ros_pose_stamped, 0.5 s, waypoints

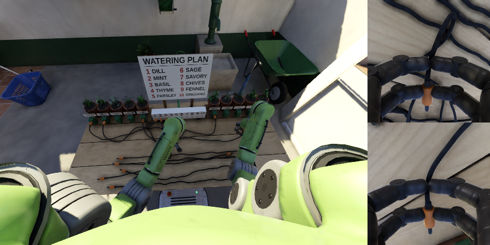R 441 -405 48, 3 -3 -100, 55 83 -1, 0, tips 19 -8 131, 18 7 130, -18 11 129, -18 -12 129. L 379 74 52, 2 22 -98, -54 83 18, 0, tips 19 8 131, 18 -6 131, -18 -13 129, -18 10 129. Base. Camera 101 -5 763, 53 -3 -85, -6 -100 0
right_pose: {position: {x: 0.4407, y: -0.4054, z: 0.0482}, orientation: {x: 0.288, y: 0.958, z: -0.012, w: 0.017}}
right_gripper: {position: 0.0000}
right_thumb: {thumb_x: 0.0186, thumb_y: -0.0081, thumb_z: 0.1309}
right_index: {index_x: 0.0184, index_y: 0.0069, index_z: 0.1304}
right_middle: {middle_x: -0.0184, middle_y: 0.0111, middle_z: 0.1292}
right_ring: {ring_x: -0.0184, ring_y: -0.0116, ring_z: 0.1294}
left_pose: {position: {x: 0.3788, y: 0.0739, z: 0.0516}, orientation: {x: -0.276, y: 0.955, z: 0.104, w: 0.040}}
left_gripper: {position: 0.0000}
left_thumb: {thumb_x: 0.0187, thumb_y: 0.0082, thumb_z: 0.1312}
left_index: {index_x: 0.0184, index_y: -0.0064, index_z: 0.1305}
left_middle: {middle_x: -0.0184, middle_y: -0.0125, middle_z: 0.1292}
left_ring: {ring_x: -0.0184, ring_y: 0.0103, ring_z: 0.1292}
base: {forward: 0.0000, left: 0.0000, turn_left: 0.000}

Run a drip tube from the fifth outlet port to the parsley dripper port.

right_pose: {position: {x: 0.4723, y: -0.4244, z: 0.0474}, orientation: {x: 0.123, y: 0.992, z: -0.015, w: -0.001}}
right_thumb: {thumb_x: 0.0185, thumb_y: 0.0119, thumb_z: 0.1139}
right_index: {index_x: 0.0184, index_y: -0.0225, index_z: 0.1044}
right_middle: {middle_x: -0.0184, middle_y: -0.0162, middle_z: 0.1077}
right_ring: {ring_x: -0.0184, ring_y: 0.0171, ring_z: 0.1071}
left_pose: {position: {x: 0.4404, y: 0.0227, z: 0.0528}, orientation: {x: -0.102, y: 0.987, z: 0.126, w: 0.011}}
left_thumb: {thumb_x: 0.0186, thumb_y: -0.0122, thumb_z: 0.1145}
left_index: {index_x: 0.0184, index_y: 0.0226, index_z: 0.1046}
left_middle: {middle_x: -0.0184, middle_y: 0.0150, middle_z: 0.1080}
left_ring: {ring_x: -0.0184, ring_y: -0.0169, ring_z: 0.1078}
base: {forward: -0.0001, left: 0.0000, turn_left: 0.000}
